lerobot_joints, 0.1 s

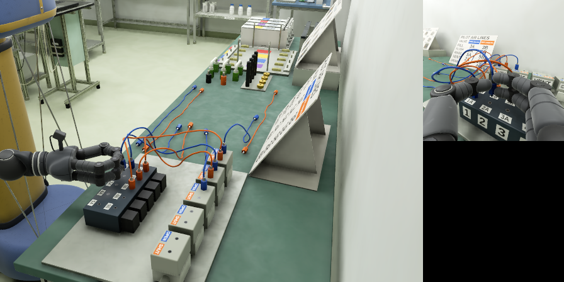R joints 56 72 -116 96 55 5 164, 764 -512 108, 92 39 -2, 39 -92 2, 2, tips 0 -15 159, 15 8 160, -15 12 161. Torso joints 849. Camera 1177 -1232 622, -22 84 -49, 97 26 2
{"j1.pos": 56.2, "j2.pos": 72.3, "j3.pos": -115.7, "j4.pos": 95.5, "j5.pos": 55.4, "j6.pos": 4.5, "j7.pos": 163.7, "grip.pos": 1, "thumb_x.pos": 0.0, "thumb_y.pos": -14.6, "thumb_z.pos": 159.4, "index_x.pos": 15.2, "index_y.pos": 7.5, "index_z.pos": 160.4, "middle_x.pos": -15.2, "middle_y.pos": 12.4, "middle_z.pos": 161.3, "t1.pos": 849.5}

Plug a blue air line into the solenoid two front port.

{"j1.pos": 56.1, "j2.pos": 72.0, "j3.pos": -115.6, "j4.pos": 95.3, "j5.pos": 55.3, "j6.pos": 4.3, "j7.pos": 163.8, "grip.pos": 0, "thumb_x.pos": 0.0, "thumb_y.pos": 4.4, "thumb_z.pos": 146.4, "index_x.pos": 15.2, "index_y.pos": -5.7, "index_z.pos": 152.1, "middle_x.pos": -15.2, "middle_y.pos": -5.5, "middle_z.pos": 151.2, "t1.pos": 849.5}
